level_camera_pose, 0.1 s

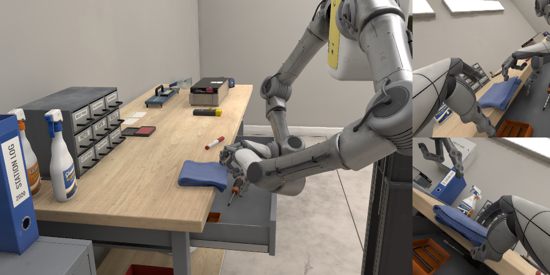R 68 518 1222, -77 62 -14, -61 -78 -12, 55, tips 13 15 134, 26 86 135, 7 87 135, -11 44 71. L 70 466 1053, -40 71 59, 39 71 -59, 104, tips 9 10 133, 26 -112 135, 7 -112 135, -11 -44 71. Camera 688, -1 32 95, 100 3 0
R517630555423562486439422488055t500500500i500500500m500500500r500500500 L518617513460571559539571441104t500500500i500500500m500500500r500500500

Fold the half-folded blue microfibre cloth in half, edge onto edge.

R514631551422562500438422493055r500500499 L518615511464573558538568438104
